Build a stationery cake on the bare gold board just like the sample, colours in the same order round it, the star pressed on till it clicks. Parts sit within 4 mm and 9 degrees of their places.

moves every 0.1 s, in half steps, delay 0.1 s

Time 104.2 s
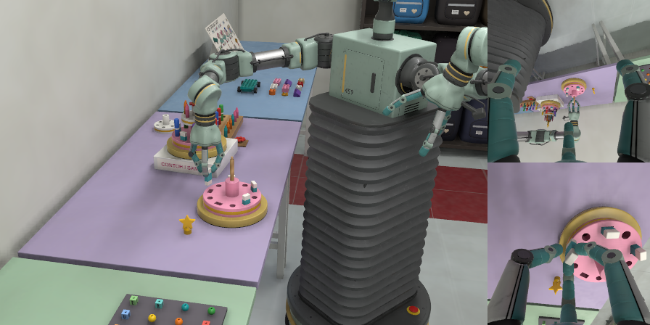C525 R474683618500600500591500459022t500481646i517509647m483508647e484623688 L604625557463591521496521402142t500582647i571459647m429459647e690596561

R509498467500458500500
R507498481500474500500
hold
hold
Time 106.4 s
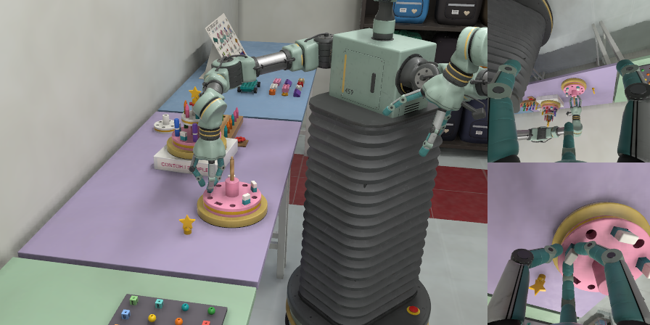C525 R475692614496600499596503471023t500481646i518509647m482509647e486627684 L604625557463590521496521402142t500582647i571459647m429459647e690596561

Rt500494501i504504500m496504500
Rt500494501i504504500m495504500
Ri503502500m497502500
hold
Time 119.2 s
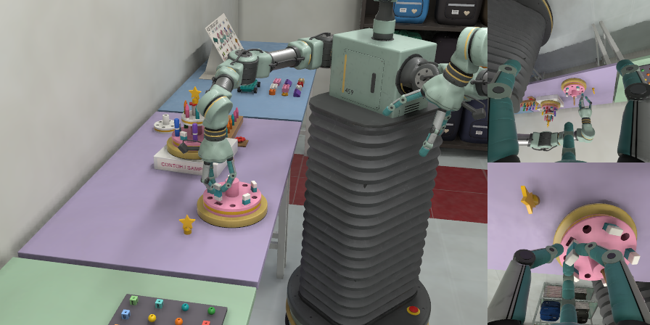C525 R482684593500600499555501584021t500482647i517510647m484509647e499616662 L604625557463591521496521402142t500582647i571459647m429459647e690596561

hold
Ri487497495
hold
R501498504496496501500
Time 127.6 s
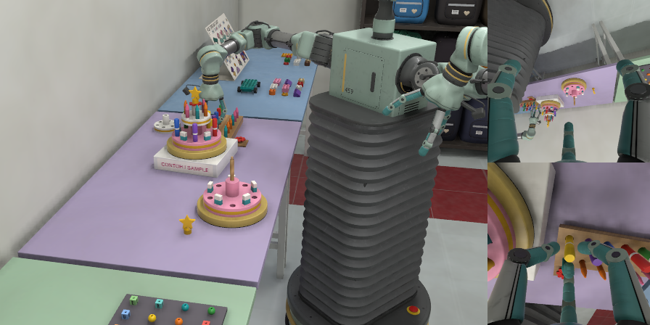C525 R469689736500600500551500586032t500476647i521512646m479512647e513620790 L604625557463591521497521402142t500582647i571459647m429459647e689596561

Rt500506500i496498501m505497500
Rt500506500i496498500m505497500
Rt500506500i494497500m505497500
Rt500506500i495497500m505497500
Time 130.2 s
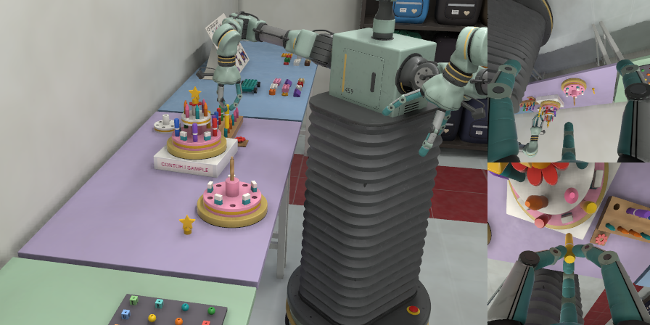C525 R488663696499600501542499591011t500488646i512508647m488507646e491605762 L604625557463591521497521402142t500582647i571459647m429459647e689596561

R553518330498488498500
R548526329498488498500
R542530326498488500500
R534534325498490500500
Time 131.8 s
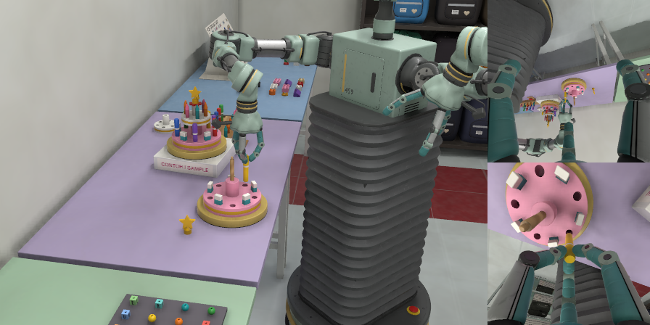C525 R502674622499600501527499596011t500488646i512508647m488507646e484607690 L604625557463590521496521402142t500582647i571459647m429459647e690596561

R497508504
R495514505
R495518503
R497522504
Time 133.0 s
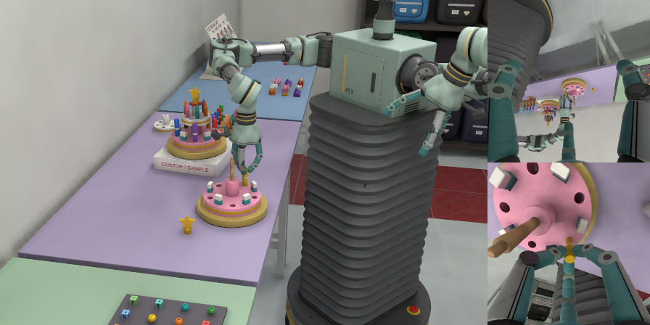C525 R501683623499600500527500596011t500488646i512508647m488507646e484614690 L604625557463590521496521402142t500582647i571459647m429459647e690596561

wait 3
R499498504
Ri484487489m517491490
hold
hold
Rt500510495i487490492m513493493
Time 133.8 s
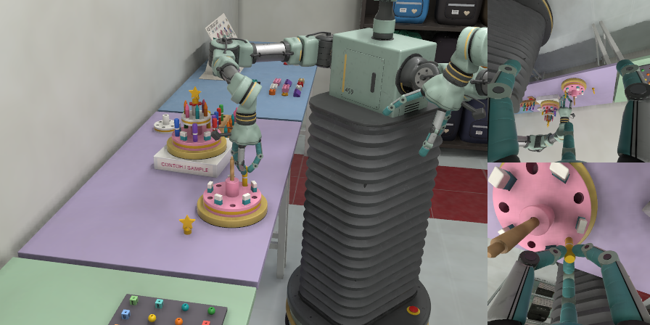C525 R501683623499600500527500596011t500488646i513507647m488507646e484614690 L604625557463590521496521402142t500582647i571459647m429459647e690596561

Rt500504499i495497498m505498498
Rt500499500i501500500m499500500
Rt500498500i502501500m498501500
Rt500497499i502501499m497502499
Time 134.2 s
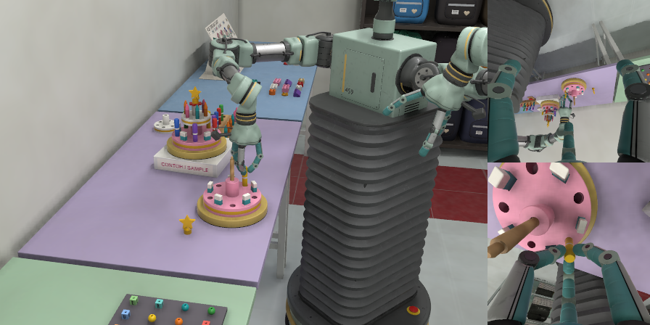C525 R501684623499600500527500596016t500485647i515508647m486508647e484614690 L604625557463590521496521402142t500582647i571459647m429459647e690596561

Rt500496499i503502499m497502499
Rt500492500i506504500m494504500
Ri504503500
hold
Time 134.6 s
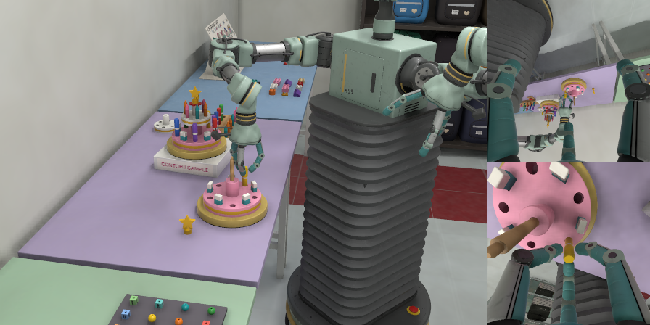C525 R501684623499600500527500596028t500478647i519511647m481511646e484614690 L604625557463590521496521402142t500582647i571459647m429459647e690596561

hold
R499496504t500499500i501501500m499500500
R499484506m499500500
R498464512t500499500i501500500
R492432535
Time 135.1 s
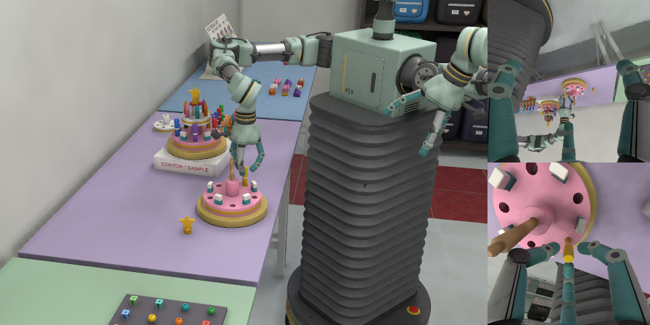C525 R501682623499600500527500596031t500476647i520512647m480512646e484612691 L604625557463590521496521402142t500582647i571459647m429459647e690596561

R485404567
R474394609
R467402641
R462432662
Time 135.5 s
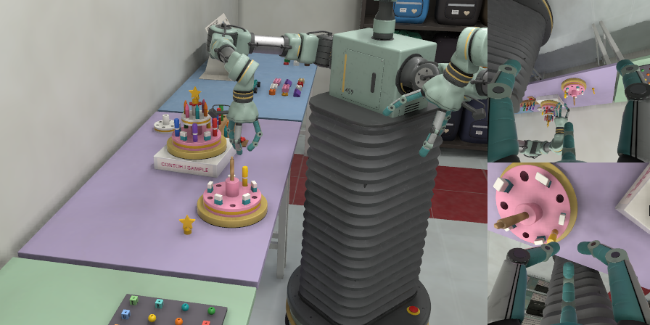C525 R497664641499600499527501596032t500476647i521512646m479512646e481602707 L604625557463590521496521402142t500582647i571459647m429459647e690596561

R459460670502500498500
R458484672
R459494670
R459496670
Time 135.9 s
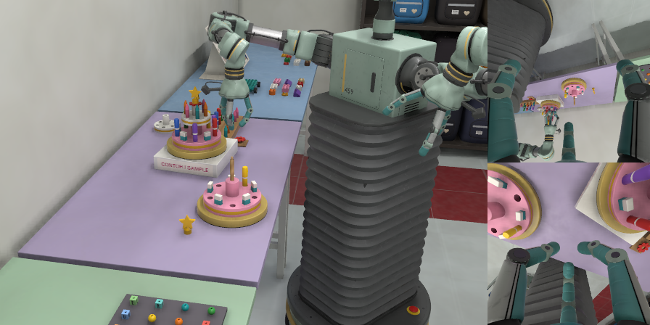C525 R490661669499600500527500596032t500476647i521512646m479512646e482600736 L604625557463590521496521402142t500582647i571459647m429459647e690596561

R460498672
R460498672
R460500672
R461506670500500498500
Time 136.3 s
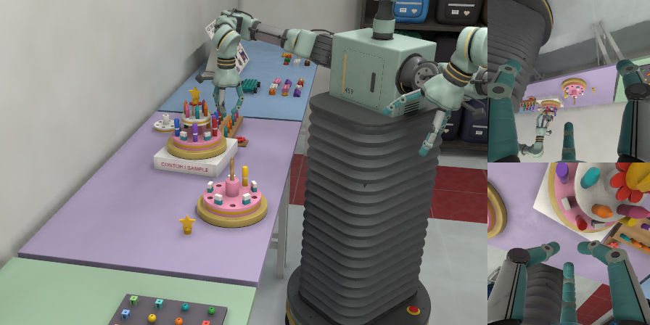C525 R484661695499600500527501596032t500476647i521512646m479512646e492605765 L604625557463590521496521402142t500582647i571459647m429459647e690596561

R459516670
R459540670
R459566670
R460588664
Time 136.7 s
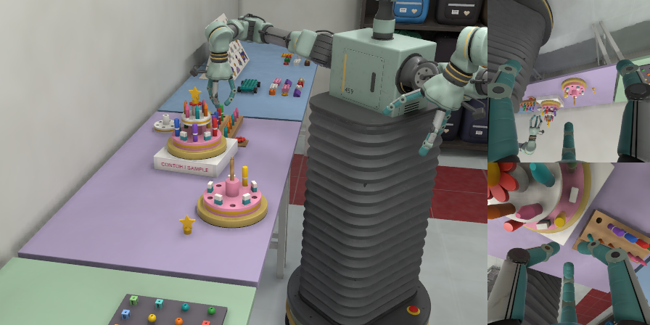C525 R477667723500600499527501596032t500476647i521512646m479512646e508615786 L604625557463590521496521402142t500582647i571459647m429459647e689596561

R464594652
R473580621e564540545
R482556586e539528524
R491530545
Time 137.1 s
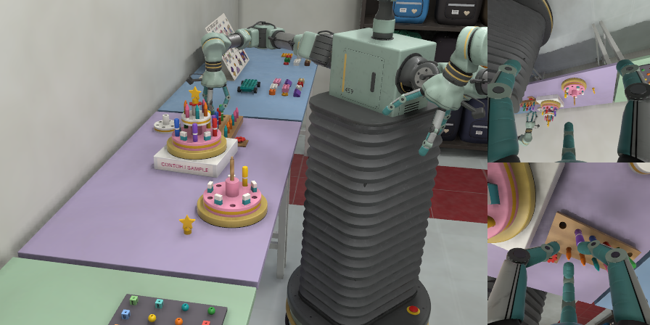C525 R471682746501600499527500596032t500476647i521512646m479512646e520623795 L604625557463591521497521402142t500582647i571459647m429459647e689596561

R497512520
hold
hold
hold
hold
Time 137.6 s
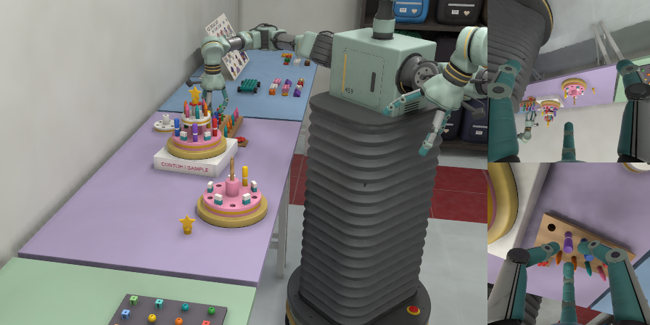C525 R471683747500600500527500596032t500476647i521512646m479512646e522624796 L604625557463591521496521402142t500582647i571459647m429459647e689596561

hold
hold
R502496498
hold
hold
R502498500
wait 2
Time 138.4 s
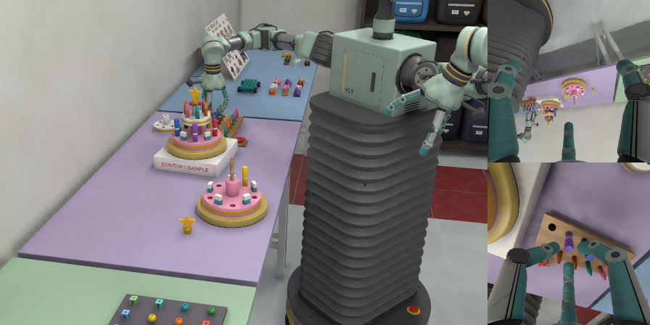C525 R471683747500600500527500596032t500476647i521512646m479512646e521624796 L604625557463591521496521402142t500582647i571459647m429459647e689596561

R502514500
R504528501
R504534501
R502530500
R502518502
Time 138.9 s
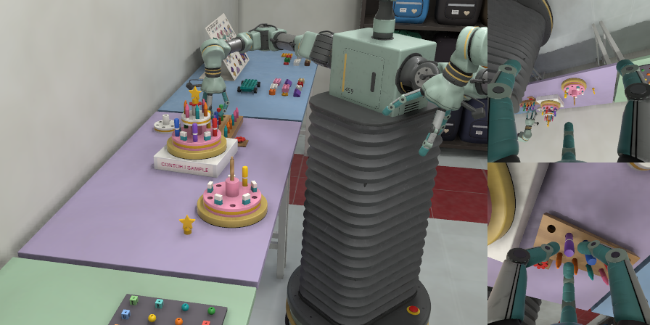C525 R471688747500600500527500596032t500476647i521512646m479512646e521624796 L604625557463591521496521402142t500582647i571459647m429459647e689596561

hold
hold
R502498500t500504500i497498500m503498500
Rt500505500i496498500m504498500
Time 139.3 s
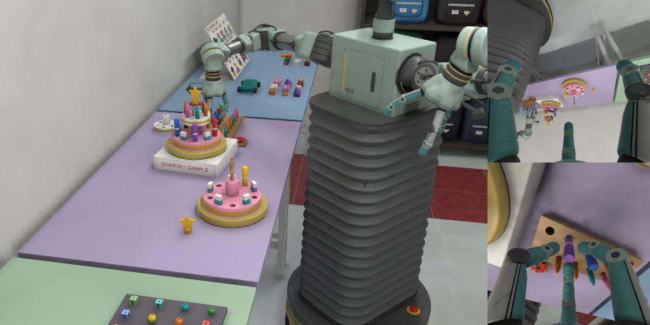C525 R471689747500600500527500596032t500476647i521512646m479512646e521624796 L604625557463591521496521402142t500582647i571459647m429459647e689596561

Rt500505500i496498500m504498500
Rt500505500i496498500m504498500
Rt500505500i496498500m504498500
Rt500505500i496498500m504498500
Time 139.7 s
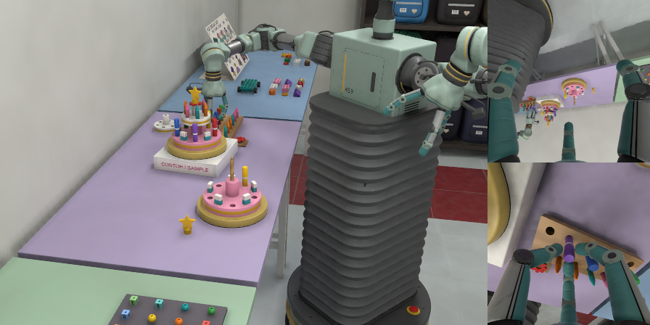C525 R471689747500600500527500596019t500484647i515509647m485509647e521624796 L604625557463591521496521402142t500582647i571459647m429459647e689596561

Rt500505500i496497500m504498500
Rt500505500i496497500m504497500
Rt500503498i495497497m504497497
Rt500508495i489494493m511493493
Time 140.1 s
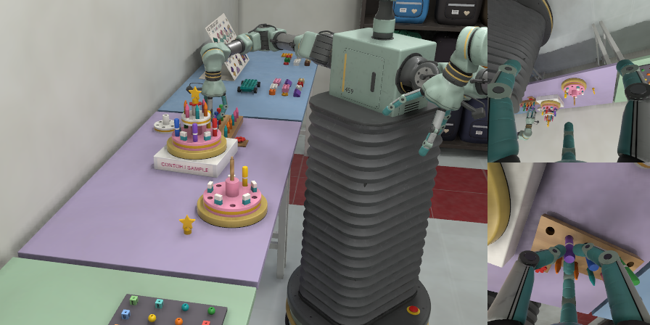C525 R471689747500600500527500596014t500487647i513508647m487508647e521624796 L604625557463591521496521402142t500582647i571459647m429459647e689596561

Rt500513492i483490489m517490489
Rt500514493
Rt500513493i483491490
hold
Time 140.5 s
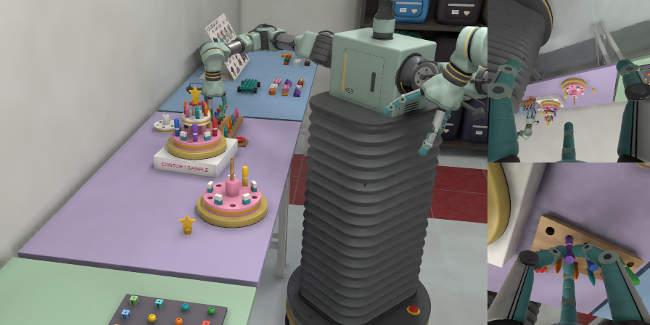C525 R471689747500600500527500596011t500488646i512507646m488507646e521624796 L604625557463591521496521402142t500582647i571459647m429459647e689596561

hold
R502484500
R502466500
R507432495
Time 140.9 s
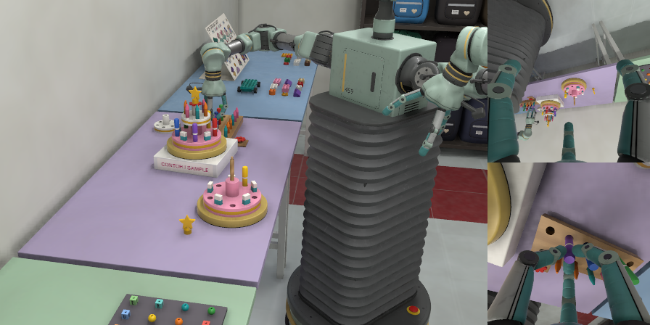C525 R471687747500600500527500596011t500488646i512507646m488507646e521624796 L604625557463591521496521402142t500582647i571459647m429459647e689596561

R516404486
R541382458
R570374428
R596388392
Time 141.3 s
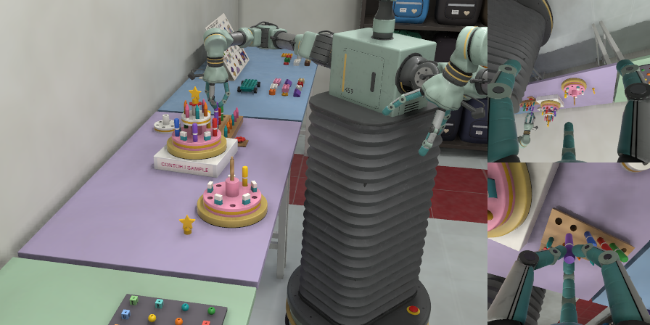C525 R478667739500600500527501596011t500488646i512507646m488507646e520621795 L604625557463591521497521402142t500582647i571459647m429459647e689596561

R612410368
R614444354
R609472349e404432406
R597490347500500498500
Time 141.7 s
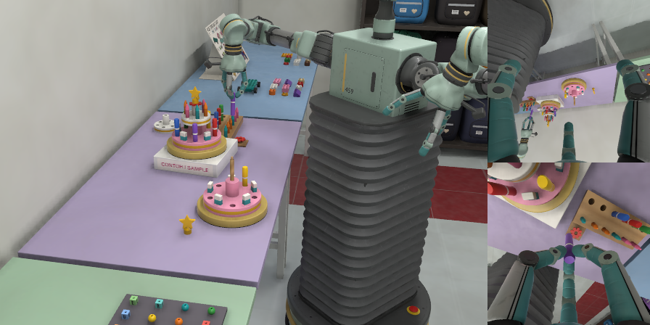C525 R496658715499600501527500596011t500488646i512507646m488507646e508613785 L604625557463591521497521402142t500582647i571459647m429459647e689596561

R587496346
R576498342
R566500340
R554500337e424454304
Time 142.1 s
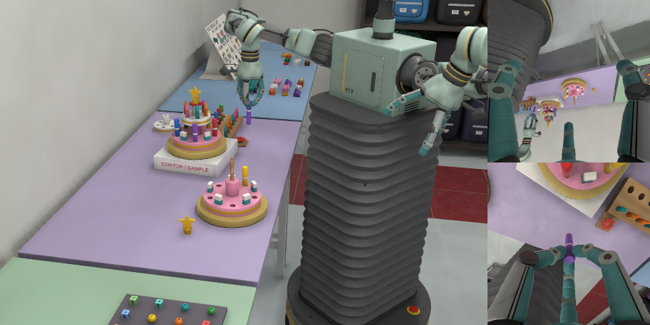C525 R507658692499600501527499596011t500488646i512508646m488507646e490601759 L604625557463591521497521402142t500582647i571459647m429459647e689596561

R542500337
R530500335
R521500333
R507500331
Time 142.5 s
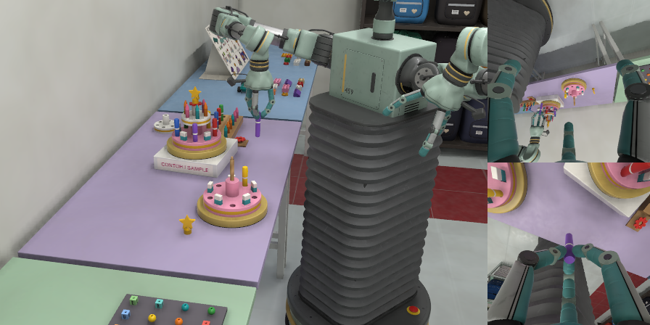C525 R512658661500600501527499596011t500488646i512508646m488507646e482596727 L604625557463591521497521402142t500582647i571459647m429459647e689596561

R495500331
R482498331
R473498330
R459498327
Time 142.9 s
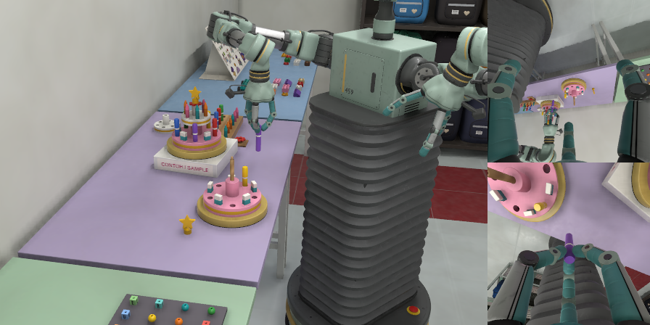C525 R510658632500600501527499596011t500488646i512508646m488507646e484595700 L604625557463591521497521402142t500582647i571459647m429459647e690596561

R449500328
R441504337
R437510348
R440532369
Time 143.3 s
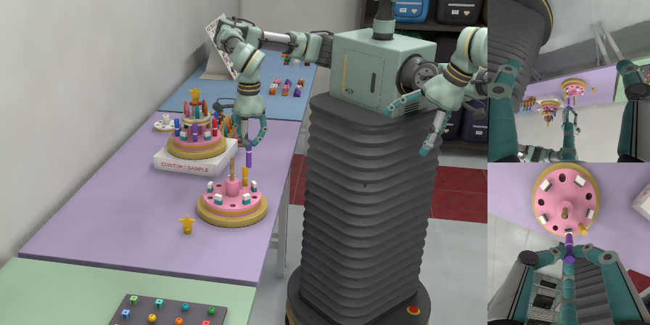C525 R500659604501600501527498596011t500488646i512508646m488507646e492596677 L604625557463591521497521402142t500582647i571459647m429459647e690596561

R444564394
R459582429
R473580463
R488554488
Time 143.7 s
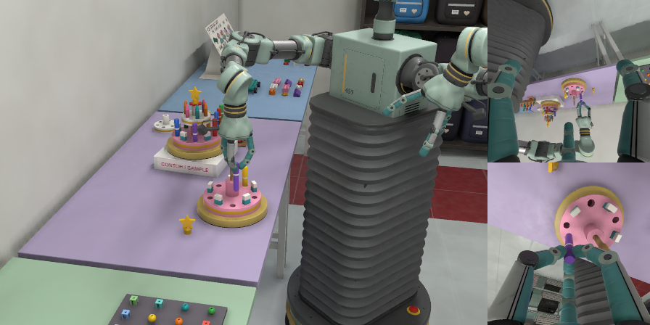C525 R494670592501600501527499596011t500488646i512508646m488507646e500605662 L604625557463590521497521402142t500582647i571459647m429459647e690596561

R496528501
hold
Ri484489489
hold
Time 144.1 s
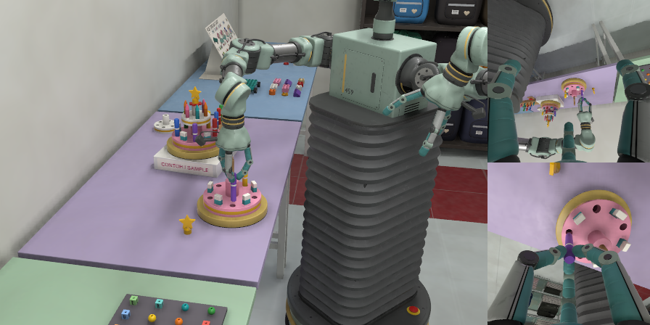C525 R494674592500600500527500596011t500488646i512508646m488507646e500608662 L604625557463591521496521402142t500582647i571459647m429459647e690596561

hold
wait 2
R499498506
hold
R499498506
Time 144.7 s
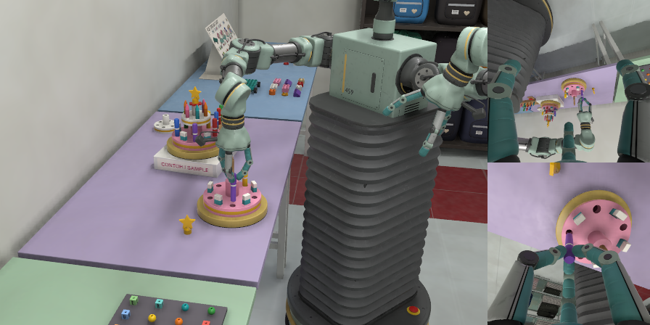C525 R493674592500600500527500596011t500488646i512507646m488507646e500608662 L604625557463590521496521402142t500582647i571459647m429459647e690596561

hold
hold
R499504504
R500512502
R500518502498500500500
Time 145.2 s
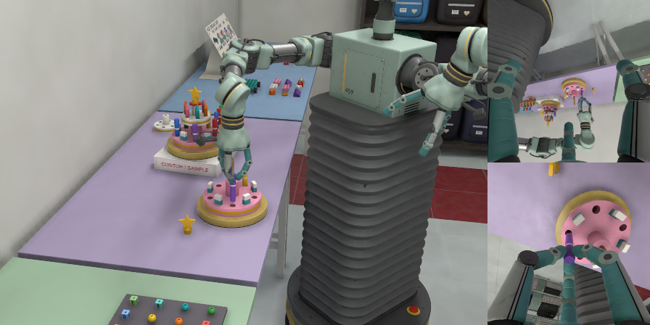C525 R493676592500600500527500596011t500488646i512507646m488507646e499608662 L604625557463590521496521402142t500582647i571459647m429459647e690596561

R500520502
R499524504
R499528504
R501532504
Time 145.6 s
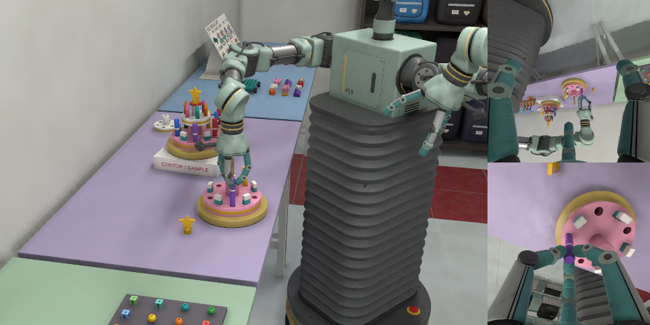C525 R493680592500600500527500596011t500488646i512507646m488507646e499611662 L604625557463590521496521402142t500582647i571459647m429459647e690596561

R502528502
R501520504
hold
hold
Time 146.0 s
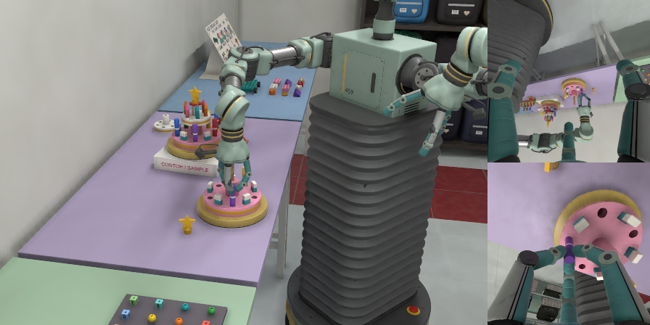C525 R493684592500600500527500596011t500488646i512507646m488507646e499614662 L604625557463590521496521402142t500582647i571459647m429459647e690596561

hold
Rt500509495i488492493m512492493
Rt500503499i496497498m504497498
Rt500499500i501500500m499500500
Rt500498500i502501500m498501500
